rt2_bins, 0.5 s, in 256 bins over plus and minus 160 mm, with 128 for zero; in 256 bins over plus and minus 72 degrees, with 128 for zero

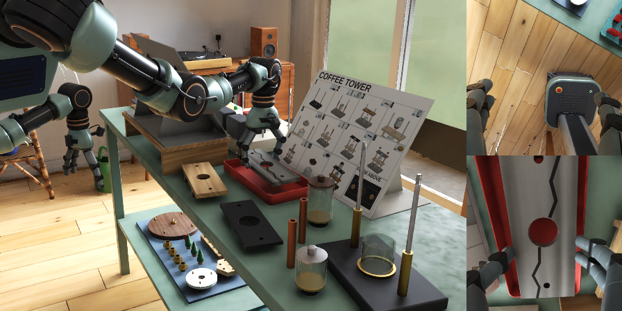R 655 -196 66, 0 0 -100, -91 42 0, 76, tips 0 -46 146, 12 47 147, -12 47 147. L 390 239 -14, 0 0 -100, 0 -100 0, 126, tips 0 75 145, 12 -74 147, -12 -74 147. Base. Camera -308 -890 525, 72 59 -36, 63 -77 0

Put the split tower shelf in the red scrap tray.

0 79 175 133 128 128 118 93 128 122 128 128 133 128 128 133 128 128 128 128 128 128 128 0 128 128 128 128 128 128 128 128 128 128 128 128
